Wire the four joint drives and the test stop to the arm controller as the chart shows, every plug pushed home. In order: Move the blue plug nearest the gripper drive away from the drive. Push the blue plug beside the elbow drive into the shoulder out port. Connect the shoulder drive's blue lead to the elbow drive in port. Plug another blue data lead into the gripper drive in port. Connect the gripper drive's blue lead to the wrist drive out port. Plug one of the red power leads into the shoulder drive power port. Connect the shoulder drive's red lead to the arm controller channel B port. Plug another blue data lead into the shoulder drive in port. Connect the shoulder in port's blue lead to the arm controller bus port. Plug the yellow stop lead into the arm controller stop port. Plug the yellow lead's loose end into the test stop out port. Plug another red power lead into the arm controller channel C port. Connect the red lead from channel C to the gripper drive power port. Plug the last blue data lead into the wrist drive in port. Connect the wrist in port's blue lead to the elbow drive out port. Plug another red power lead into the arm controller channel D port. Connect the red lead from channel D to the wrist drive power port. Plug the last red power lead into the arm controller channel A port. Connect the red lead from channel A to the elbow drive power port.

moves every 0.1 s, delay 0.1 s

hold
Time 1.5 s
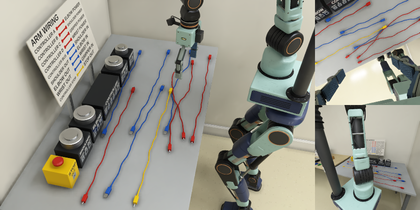C543 R525689507500600500544500590138e605588526

hold
hold
Re499500504
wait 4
B501503502
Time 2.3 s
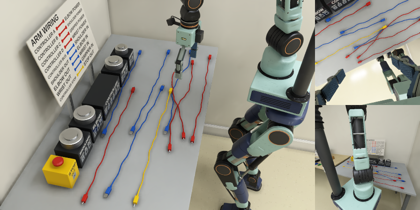C543 R525689506500600500544500590138e605588527

B502508506
B504515511
B506521515
B507526519
B508530522
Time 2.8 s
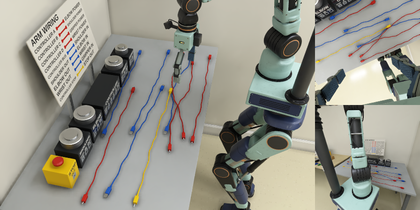C543 R521689497500600500540501591138e599588519

B509533524
B510535525
B510535525
B509534525
B508532523
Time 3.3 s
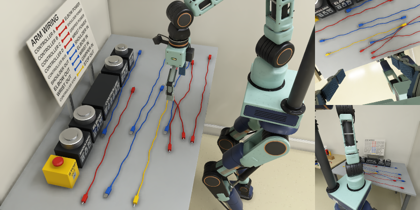C543 R512689472500600500532500595138e588588501

B507529521
B507524518
B505519514
B504513509
B502506505
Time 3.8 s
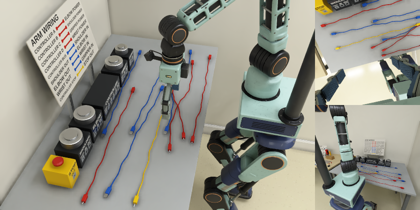C543 R508689453500600500525500597138e582588489

hold
hold
hold
hold
R500500502500500500460
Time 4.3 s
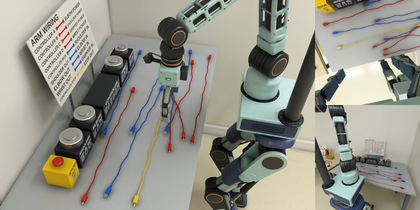C543 R508689452500600500525500597138e582588489

R499500513500500501460
R497501526501500503460
R495501538501500504460
R494502546501500504460
R494502552501499504460
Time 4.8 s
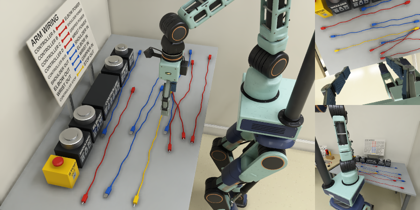C543 R507689462496600501525500597106e586587492

R494502554501499504460
R494502555501500504460
R493502554502500504473
R493501555502500504500
R493502555502500504500
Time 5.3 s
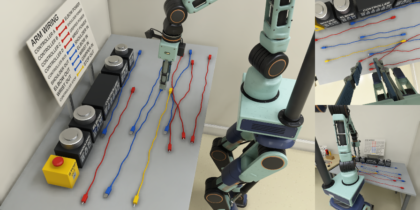C543 R503690495488599502524501597036e593586499

R493502555501500504500
R493502555501500504500
R493502555502500504500
R493502555502500504500
R493502554502500504500
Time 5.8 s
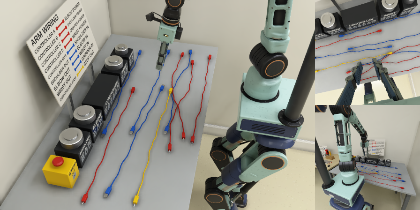C543 R501691522481598504523501597036e592586501

R493502555502500504500
R493502555501500505500
R493502555501500505500
R493502555502499504500
R493502554502499504500
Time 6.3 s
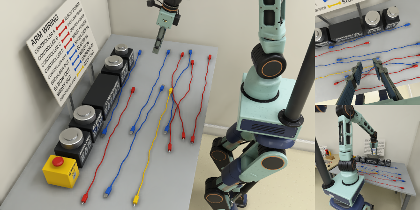C543 R498692556473596505522501597036e579588505

R493502555502500504500
R493502556502500505500e471511517
R493503555501500505500
R493503554501500505500
R493502555502500505500
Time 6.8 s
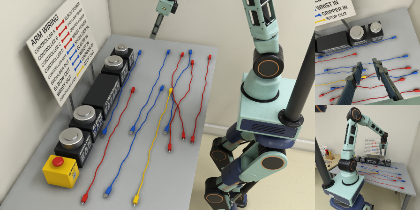C543 R494694586466594507521501598036e564594516

R492502556502500505500
R490504554501500504500
R488506553501500504500
R485509553502500505500
R482512550502500505500
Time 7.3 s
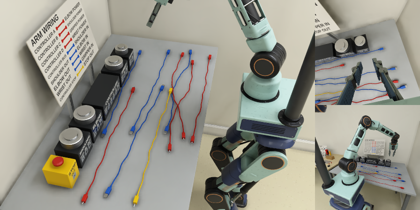C543 R490696616459591508521501598036e554607536

R480514544502500505500
R479514537502500505500
R483512527501500505500
R487510518501501504500
R492505509
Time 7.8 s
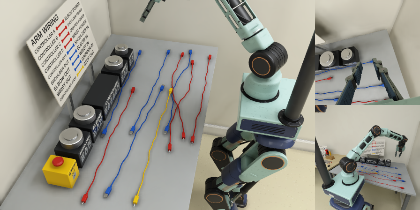C543 R481703636452588509520501598036e549623552

hold
R499499499501500501500
hold
hold
hold
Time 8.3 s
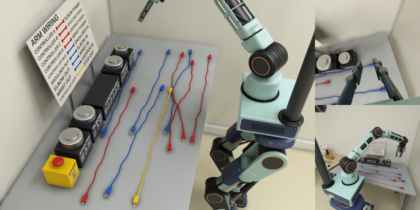C543 R480704638451587510520500598036e549623552

R500503500e497505499
R500509500e497511499
R500516500e499516500
R500520500e500520501
R500524500e500522501
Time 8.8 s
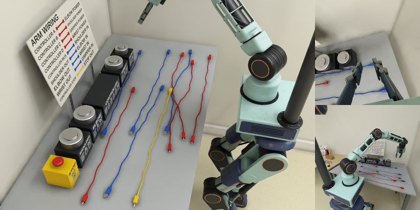C543 R480709638451587510520500598036e549629552

R500527500e499523501
R500525500e499522501
R500521500e500521501
R500520500e500521500
R500520500e500521500
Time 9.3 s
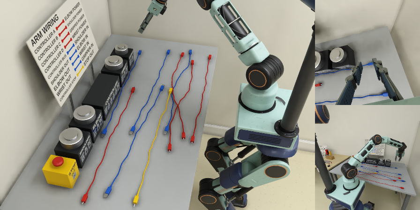C543 R480721637451587510520500598036e549639552

R500521500e500521500
R500522500e500522501
R500522500e500522501
R500521500e500522500
R500521500e500522500
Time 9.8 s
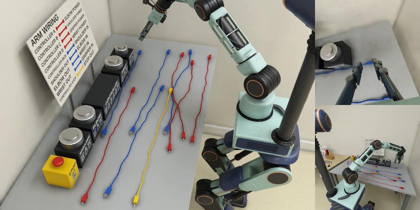C543 R479734637451587510520500598036e549653552

R500523500e500523500
R500522500e500522500
R501518500e500521500
R500512500e500518499
R500506500
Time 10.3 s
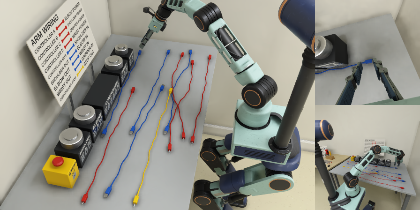C543 R480745638451587510520500598036e549664552

hold
hold
hold
hold
R499502500
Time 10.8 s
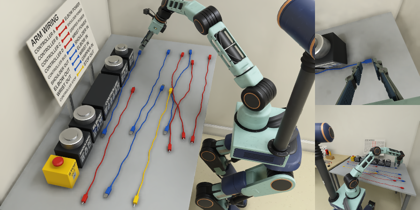C543 R480746638451587511520500598036e549665552

R497511501
R495520502499501500500
R494522503
R494517502500501500500
R496511501
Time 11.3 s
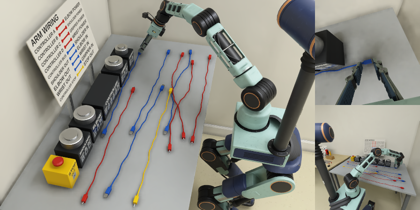C543 R478753638451587510521501598036e547669554

R497506500
hold
hold
hold
R499503500500500500490
R499503500500500500490
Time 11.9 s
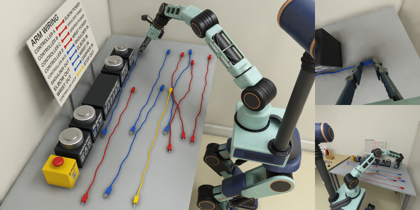C543 R477755639451587511522500598036e546670554

R499503499500500500490
R499502499499500500490
R500502499499499500490
R500502500500499500490
hold
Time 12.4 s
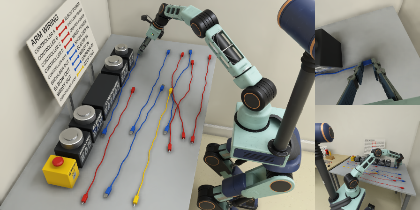C543 R476755639451586511522500598027e546670555

hold
R508488496499499499500
R518477491499497499500
R533482484500496500500
R540500479500496500500
